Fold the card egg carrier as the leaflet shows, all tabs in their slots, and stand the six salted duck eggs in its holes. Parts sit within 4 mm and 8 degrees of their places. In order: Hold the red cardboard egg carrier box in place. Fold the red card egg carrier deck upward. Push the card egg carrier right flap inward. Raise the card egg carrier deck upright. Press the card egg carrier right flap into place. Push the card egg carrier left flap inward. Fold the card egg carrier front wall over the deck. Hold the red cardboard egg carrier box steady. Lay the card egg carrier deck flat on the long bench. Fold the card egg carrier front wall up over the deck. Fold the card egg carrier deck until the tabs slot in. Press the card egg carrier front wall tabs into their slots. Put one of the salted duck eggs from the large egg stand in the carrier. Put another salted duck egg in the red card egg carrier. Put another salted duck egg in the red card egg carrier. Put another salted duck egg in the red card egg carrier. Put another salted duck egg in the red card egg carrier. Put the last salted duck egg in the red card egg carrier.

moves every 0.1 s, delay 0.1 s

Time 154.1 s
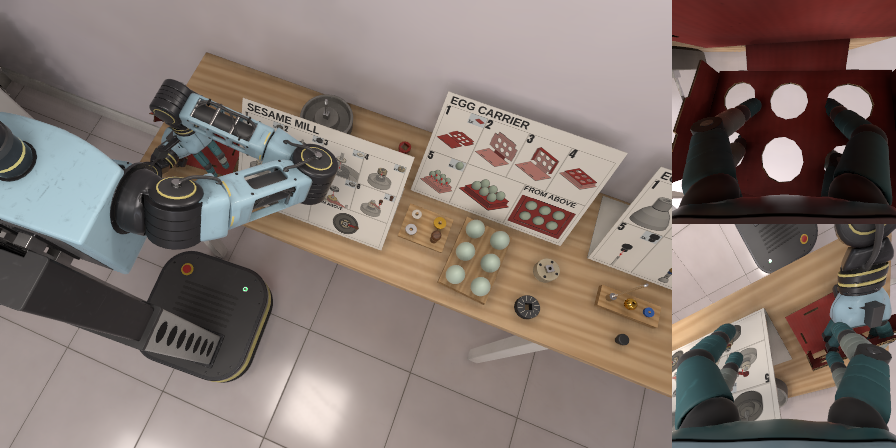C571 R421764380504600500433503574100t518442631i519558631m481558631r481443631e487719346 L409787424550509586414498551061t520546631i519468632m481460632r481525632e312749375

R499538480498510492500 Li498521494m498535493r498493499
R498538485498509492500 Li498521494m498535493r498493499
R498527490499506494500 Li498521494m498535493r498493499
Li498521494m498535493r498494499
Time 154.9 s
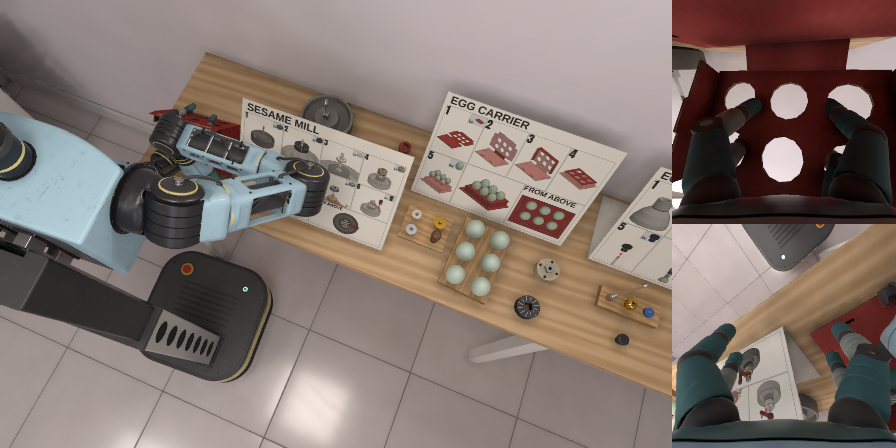C571 R421779373514599495444512582100t518442631i519558631m481558631r481443631e483725344 L409787424550509586414498551061t520546631i519468632m481460632r481525632e312749375

Li498521494m498535493r498494499
Li498521494m498535493r498494499
R499499500 Li498521494m498535493r498494499
Li498521494m498535493r498494499
Li498521495m498535494r497494500
Li498521495m498535494r497494500
Li497521494m498535493r497494499
Li497521494m497536493r497493499
R499501499501501500500 L499499500497500501500i497521495m497535494r497493499
R497503498502503500500 L498498502492501503500t500475497i497521494m497535493r497494499
R495507496504505500500 L498497503487501504500i497521494m497536493r497494499
R493510493506508499500 L498496503484502505500i497521494m497535493r497494499
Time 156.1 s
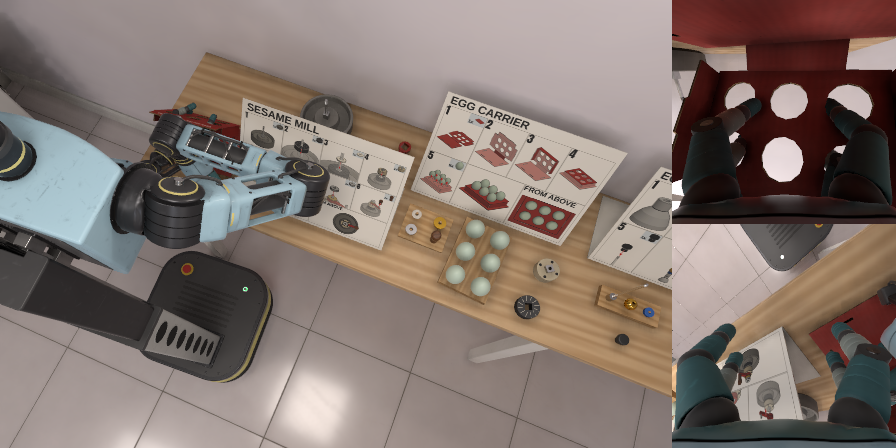C571 R421780372514599497446511583100t518442631i519558631m481558631r481443631e483726344 L408787425550515585414499551061t520546631i519468632m481460632r481525632e310749375

R491512492507510499500 L499496504483502505500t499475498i497521495m497535494r497494500
R488513492509512499500 L499496504483502506500i497520495m497535494r497494500
R485514492510514499500 L500497504484502506500i497520495m497535494r497494500
R483516492512516498500 L500498504484502506500i497520495m497535494r497492499
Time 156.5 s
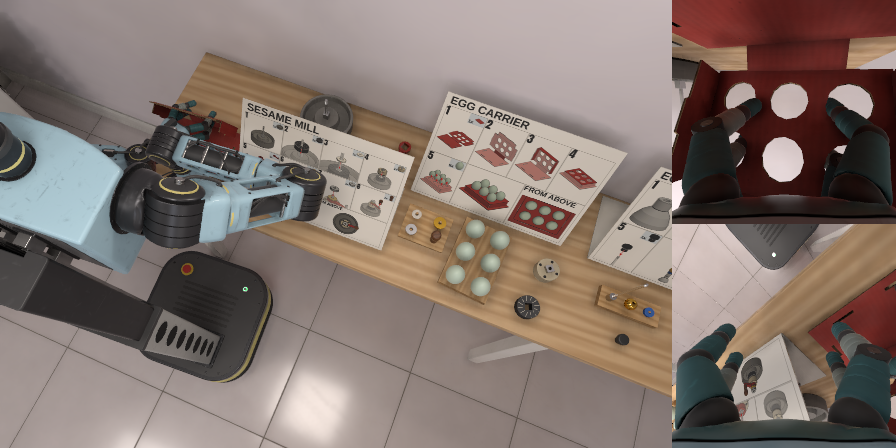C571 R418784371515599502455505589100t518442631i519558631m481558631r481443631e481728342 L408786426550533580415504552061t520546630i519469632m481460632r481526632e307748377

R481518492513517499500 L500500503483502506500i497520495m497535493r497492499
R480519491514518500500e482518495 L499500504483502506500i497520495m497535493r497492499
R478520492515517502500 L500501504483502506500i497520495m497535493r497493499
R477521494516516503500 L500501504483502506500i497520495m497535493r497493499
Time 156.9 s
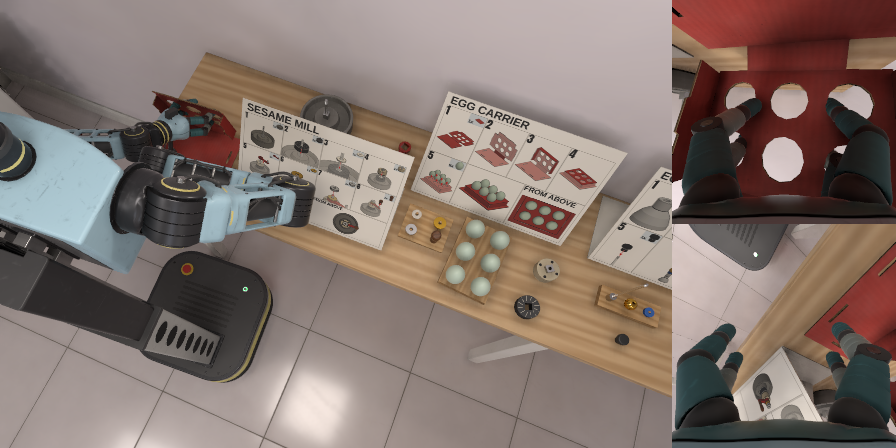C571 R411791368519597515477489597100t518442631i519558631m481558631r481443631e474736340 L408787428549555568416509553061t520546630i519469632m481460632r481525632e306745383

R475521497517516505500 L500501504483502506500i497520495m497535493r497493499
R472520499517516506500 L500502503483502507500i497520495m497535493r497493499
R470520501518516506500 L501503504483502507500i497520494m497535493r497494499
R469521503518515506500 L501504503484502507500i497520494m497535493r497494499
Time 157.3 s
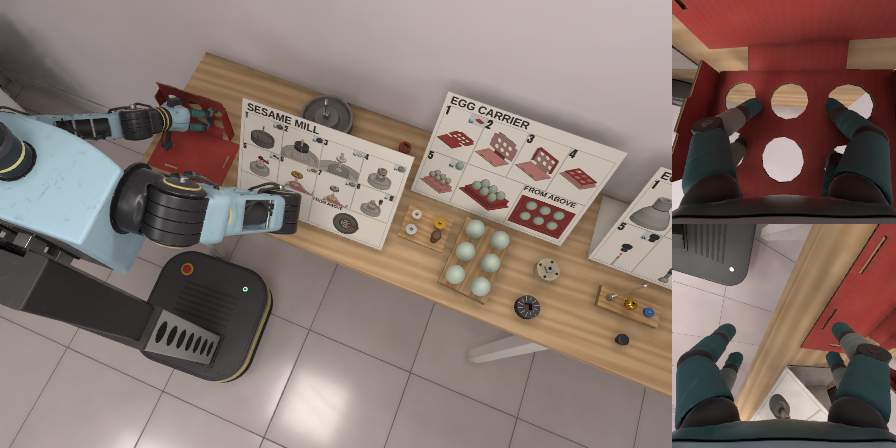C571 R402799368518593531498469595100t518442631i519558631m481558631r481443631e465743337 L408788429545571554416513553061t520546630i519469632m481460632r481525632e309743389

R468522506517515506500 L501505503484502506500i497520494m497535493r497494499
R469523508516515506500e466514496 L500505502484501506500i497520495m497535493r497494500
R470523510515515506500e465512497 L500505501484501506500i497520495m497535493r497494500
R471522511513515506500e465510497 L501506501484502507500i497520495m497535493r497494500
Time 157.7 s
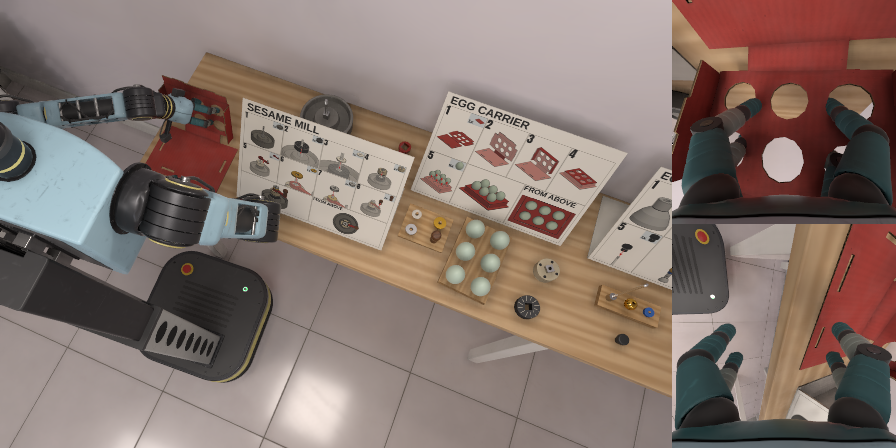C571 R391807371520587546518451585100t518442631i519558631m481558631r481443631e453749335 L408790430540584538416517551061t520546630i519469632m481460632r481525632e312740393

R477517509510512505500 L501504501487502505500i497520495m497535493r497493499
R487509504 Li497520495m497535493r497493499
R495503501 Li497520495m497535493r497493499
R499500499501500501500 Li497520495m497535493r496494499
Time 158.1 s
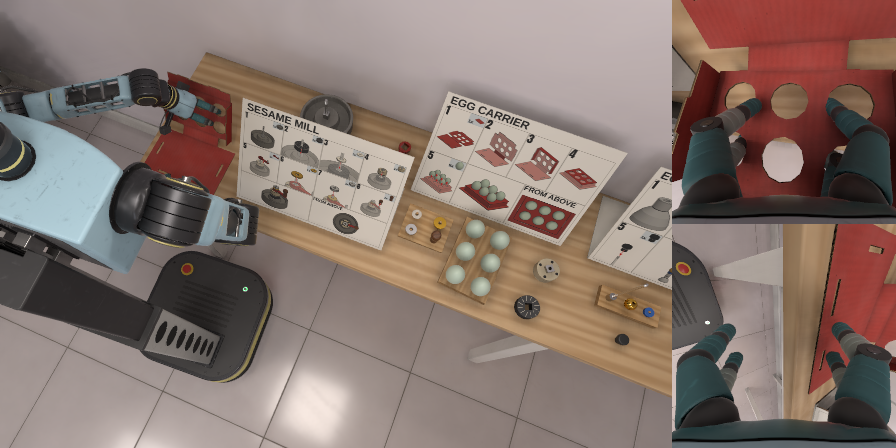C571 R384812374523582552532443576100t518442631i519558631m481558631r481443631e445751334 L409792430536590525416519550061t520546630i519469632m481460632r481525632e315739396

R500500499 Li497520495m497535493r496494499
L500500499i497520494m497535493r496494499
Li497520494m497535493r496494499
Li497520495m497535493r496495500
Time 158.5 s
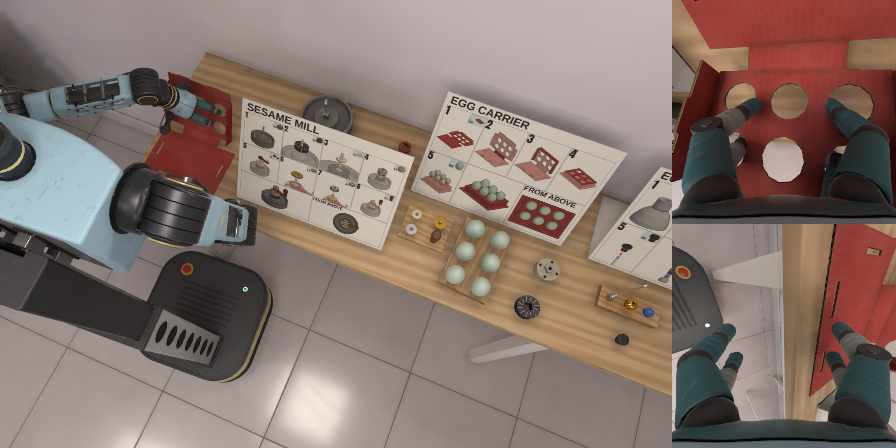C571 R384812374522582553532443576100t518442631i519558631m481558631r481443631e445751333 L409792430536590525416519551061t520546630i519469632m481460632r481525632e315739396

Li497520495m497535493r496495500
R501500499 L500500499500500500500i497520494m497535493r496495500
Li497520494m497535493r496494499
Li496520494m497535493r496493499
Li496520494m496535493r496493499
R500500499 Li496520494m496535493r496494499
Li496520494m496535493r496494499
R500501499 Lt500481499i497516496m497527496r497496499
R500503499 Lt500494500i499505499m499509500r499499500
R500505499 Lt500501500i500499500m500499500r500501500
R500505499 Lt500503500i500496500m500497500r500503500
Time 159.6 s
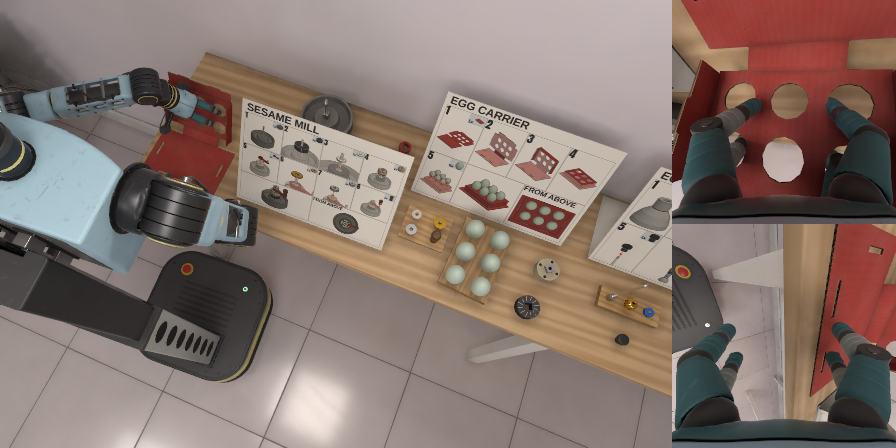C571 R384813374522582553532443576100t518442631i519558631m481558631r481443631e445751333 L409792430535590525416519551062t521547630i519469632m481459632r481526632e315739396

R500505499 Lt500505500i500494500m500496500r500505500
R500505499 Lt499513500i500476499m500487499r500526498
R500505499 Lt498513500i500473498m500485499r500533497
R500504499 Lt498508500i500475497m500486498r500525498
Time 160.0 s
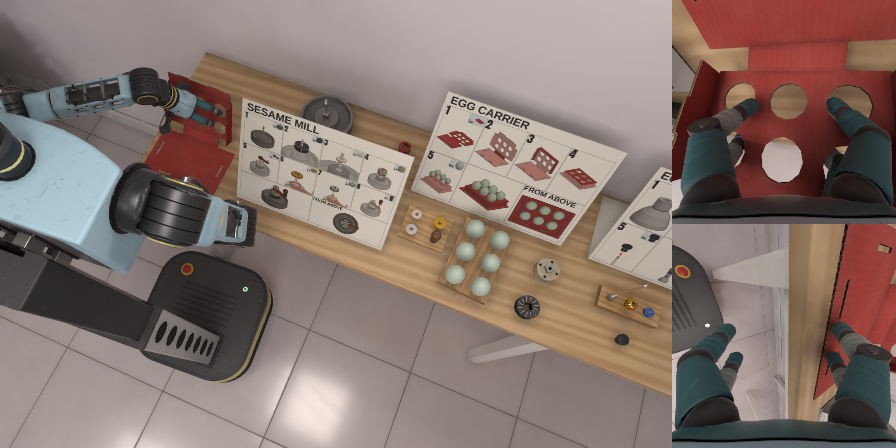C571 R384815374522582552532443576100t518442631i519558631m481558631r481443631e445751333 L409792430536590525416519550075t521553630i519462632m481453632r481533632e315739396

R500503499 Lt499497500i500492498m500494499r500509499
Ri500499500m500499500 Lt499491501i500502501m500502500r500498501
Ri500498500 L499499499i500506501m500505500
Rm500497501 Li500505501m500505500
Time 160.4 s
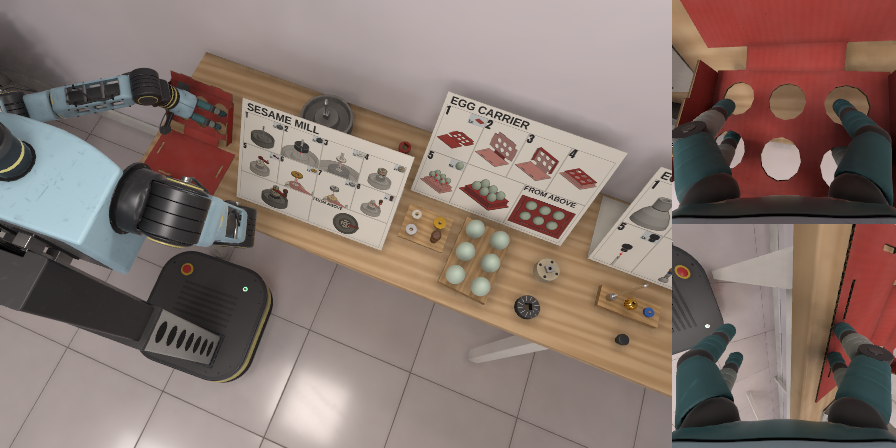C571 R384816373522582553532443576102t518442631i519560631m481560631r481443631e444751333 L409792430536590525416519550098t519557631i519442630m481442631r481555630e315739396

Ri500497501 L499500500t500498500
L499500500m500502500
Ri500496501m500496501 Lm500502501
L498498499
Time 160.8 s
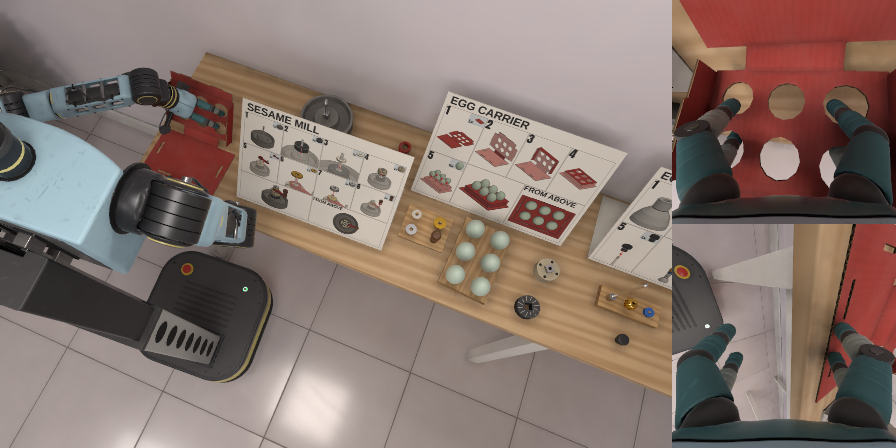C571 R384816373522582553532443575102t518442631i519560631m481560631r481443631e444751333 L408792430536590525416519550089t518552631i519447631m481446631r481552631e315739396

L498496499i500501500
Ri500496501m500496501 L496494498m500502500
Ri500495501 L495491497
Rm500495501 L494488496
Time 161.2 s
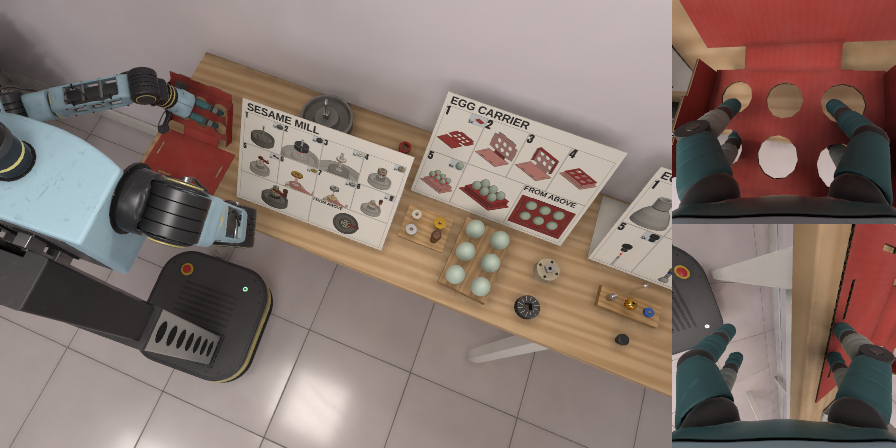C571 R384816373522582553532443575101t518442631i519559631m481559631r481443631e444751333 L407790430536590525416519550088t519552631i519448631m481447631r481552631e314739396

L494485496
Rm500495502 L493483495
L493482495
Rm500494502 L492481495
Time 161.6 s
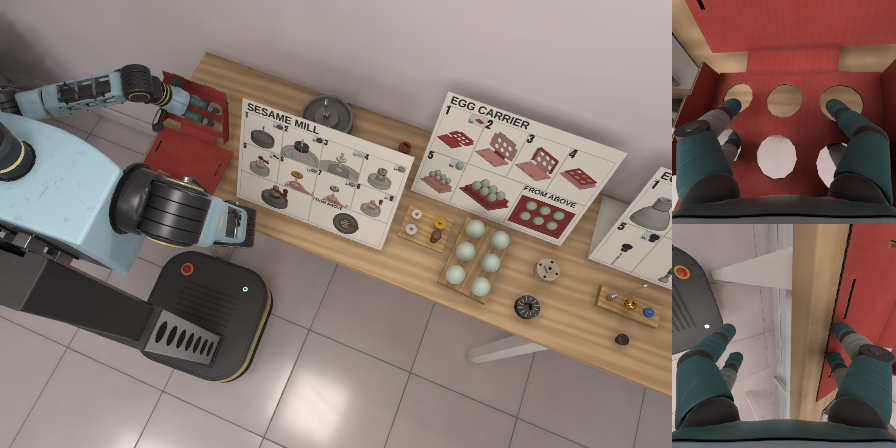C571 R384816373522582553532442575101t518442631i519559631m481559631r481443631e444751333 L405785428536590525416519550088t519551631i519448631m481447631r481552631e311738396

Ri500495502 L492482495
Ri500494502 L494487496t500501500
Lm500503501
Rm500492502
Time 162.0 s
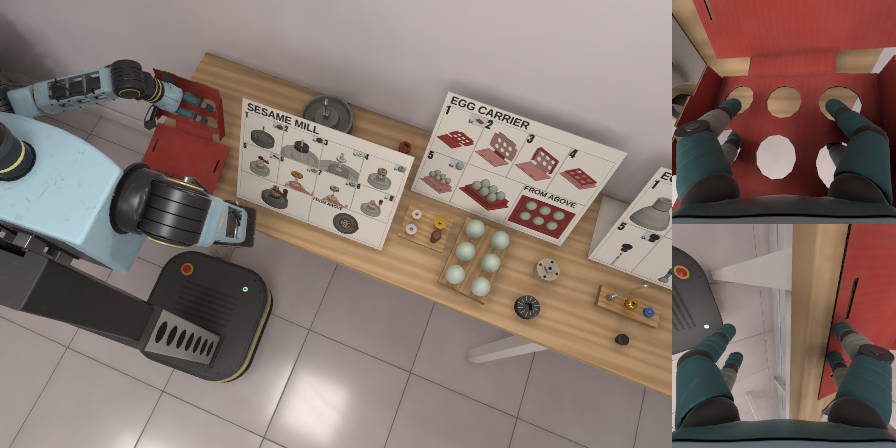C571 R384816374522582553531442575101t518442631i519559631m481560631r481443631e444751333 L403780427536590525415520550087t519551631i519448631m481447631r481552631e309737397

Lt500502499
Ri500493502
L499500500501501501500t499506499i500496500m500499500r500504499
L500503501504499501500t499507499r500505499
Rm500492501 L502507502508496500500m500498500r500506499
Ri500493502 L502509502511495501500t500506499
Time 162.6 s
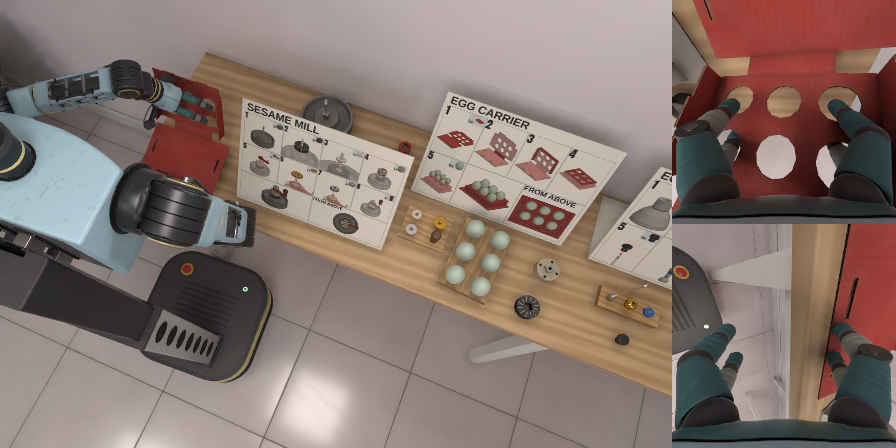C571 R384815374522582554531442575101t518442631i519559631m481559631r481443631e444751333 L403780428535589528414518549094t518555631i519445631m481446631r481554631e309738396

Rm500492501 L503510500512495501500t500504500m500498500r500504500
Ri500492501m500492501 L504510499512495502500m500498500r500501500
L505510499512495502500t500500501r500499500
L504511499512495502500t500497500
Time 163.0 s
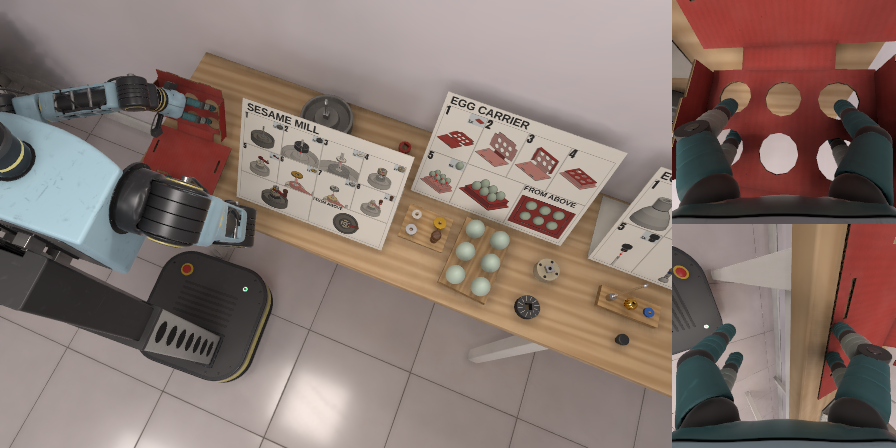C571 R384816374522582553532442575100t518442631i519558631m481557631r481443631e444751333 L404784429531585543411510545100t518560630i519444631m481444631r481558631e312740394

L503511499512495501500t500496500m500501500
L503511499512494501500t500497500m500501500
Rm500494502 L503509499511495501500
L501503497508496501500
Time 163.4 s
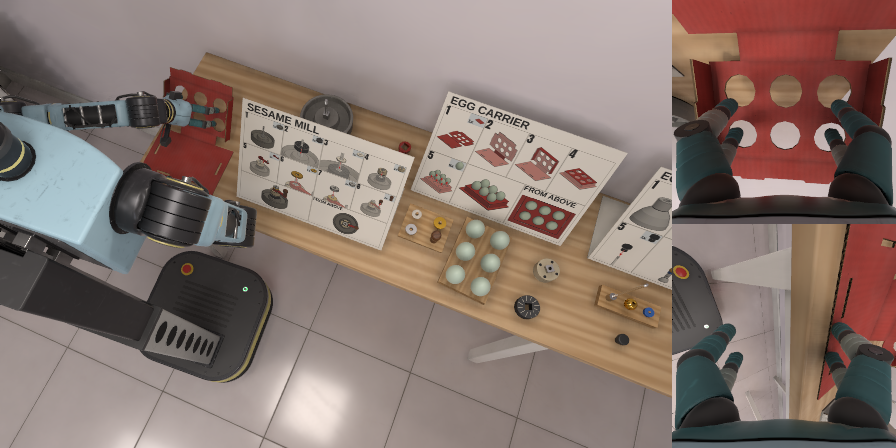C571 R384815374522582553532442575100t518442631i519557631m481557631r481443631e444751333 L405788429526578556408503540096t518556631i519444631m481444631r481557631e315743391

L499496494
Ri500494502 L497491491e498499502
L496490491
L496489491
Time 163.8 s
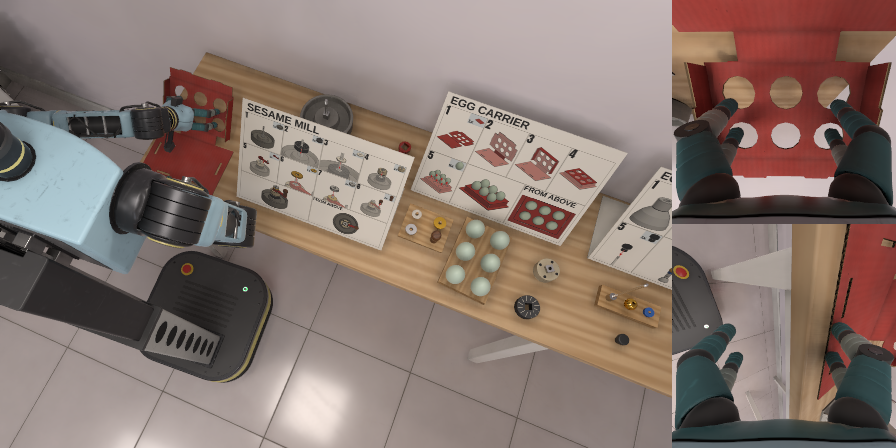C571 R384815374522582553532442575100t518442631i519558631m481558631r481443631e444751333 L405787427524575561407500537096t518556631i519444631m481444631r481557631e315743390

Rm500494502 L497490492
L498493494
L500496497
Ri500494501m500494501
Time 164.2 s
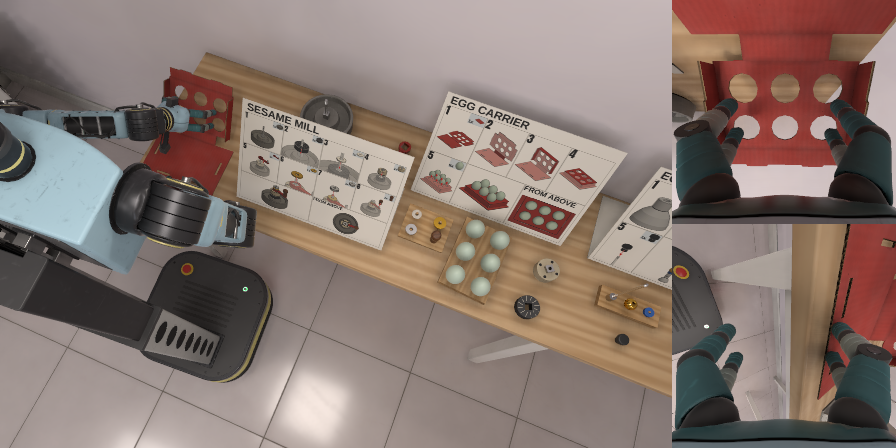C571 R384815374522582553532442575100t518442631i519558631m481558631r481443631e444751333 L403784425525575561407500537096t518556631i519444631m481444631r481557631e314743391

hold
hold
L501491503496500502500t500493500i500507500m500506500r500493500
R501503499m500495501 L501483508492499503500t500487500i500513500m500512500r500487500
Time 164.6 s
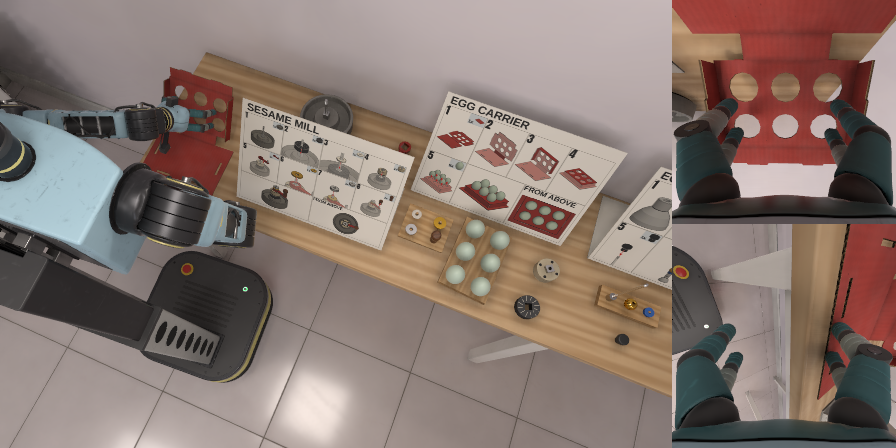C571 R384815374522582553532442575100t518442631i519558631m481557631r481443631e444751333 L404783425524576561407500537096t518556631i519444631m481444631r481557631e314743391

L502478511490499504500t500487500i500513500r500487500
L503478512489499504500t500487500i500512500m500511500r500487500
R501503499 L504480511489500505500t500487500i500512500m500511500r500487500
L504482512489499505500t500488500i500512500m500512500r500487500
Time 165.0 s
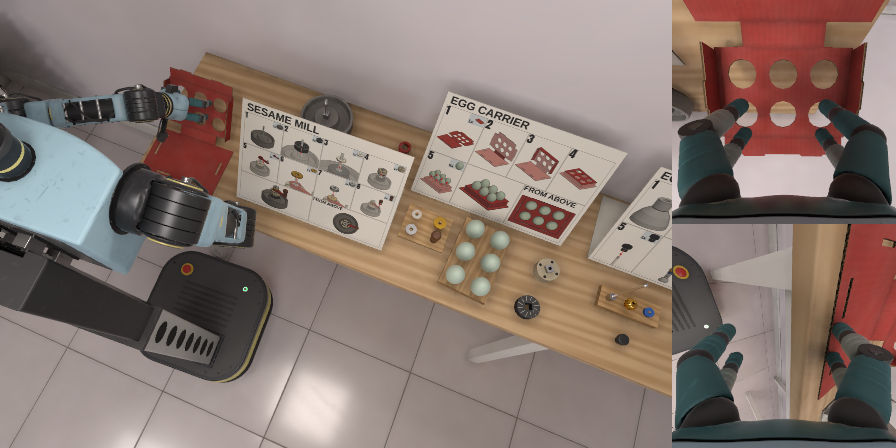C571 R384816374522582554532442575100t518442631i519558631m481558631r481443631e444751333 L404776429520584551407500536065t518540631i519458631m481457631r481542631e319740395

R501504499 L504484512489499505500t500495500i500512500m500511500r500489500
L504485512488500504500t500495500i500505500m500506500r500495500
L505485513488500504500i500504500m500505500r500496500
L505487514489500504500i500503500r500497500
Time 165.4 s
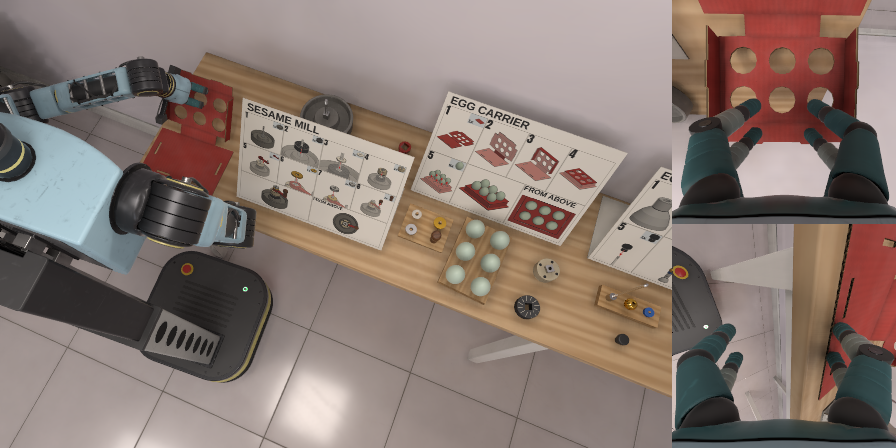C571 R384816373522581554532442575101t518442631i519559631m481559631r481443631e444751333 L405771433515591539407500536045t518531631i519469631m481467631r481531631e325737399

Rm500493502 L506489513489500504500t500492498i500514497m500514497r500487497
L506490513489500504500t500497499i500504499m500505499r500496499
Ri500492502 L506493513489500504500t500501500i500499500m500500501r500501500
L506497513489500504500t500504501m500496501
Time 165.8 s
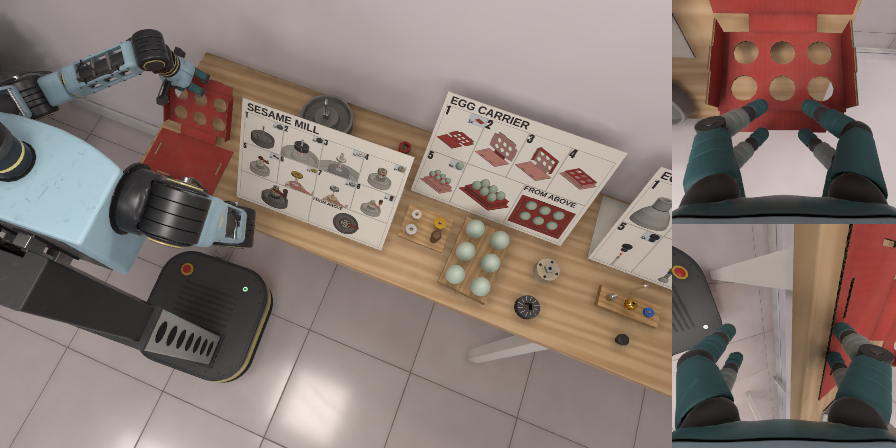C571 R384816373522581554532442575101t518442631i519559631m481559631r481443631e444751333 L407768438510596526407500536032t518525630i519477630m481476630r481524630e332733403

Rm500492502 L506501513489500504500i500496501r500504501
L506504513489500504500r500502501
L505507511489500504500m500499500
Ri500491502 L504510508489500504500
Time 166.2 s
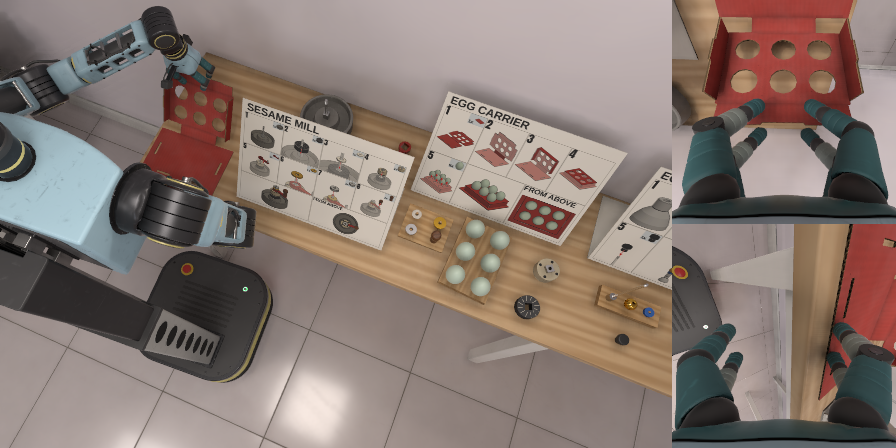C571 R384816373522581554532442575101t518442631i519559631m481559631r481443631e444751333 L409769443505599512407500536040t518529631i519472631m481472631r481528631e339728405

L501516503489500504500
Rm500491502 L499521499490500504500
L497518493493500503500
L496512489495500502500
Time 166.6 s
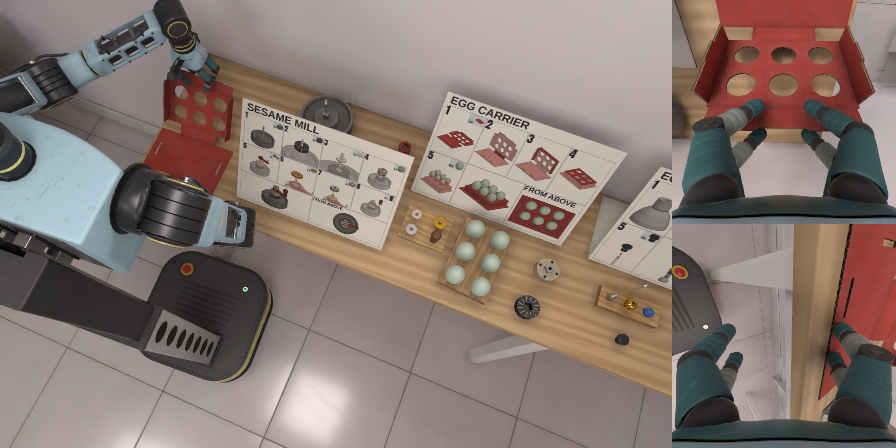C571 R384816373522581554532442575101t518442631i519559631m481559631r481443631e444751333 L410775443500600498407500536040t518529631i519472631m481472631r481529631e344726405

Ri500490503 L495507486
L495506486498500500500
L497504490
Ri500490502
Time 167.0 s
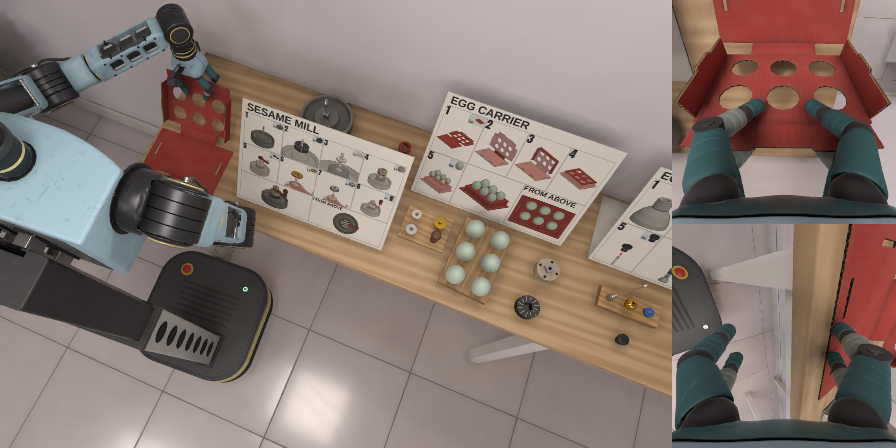C571 R384816373522581554532442575101t518442631i519559631m481559631r481443631e444751333 L408777439499600495407501536040t518529631i519472631m481472631r481529631e343728404

R501504500m500491503
hold
hold
Ri500490502m500490502 L501502504501500500500
L503505510503500499500
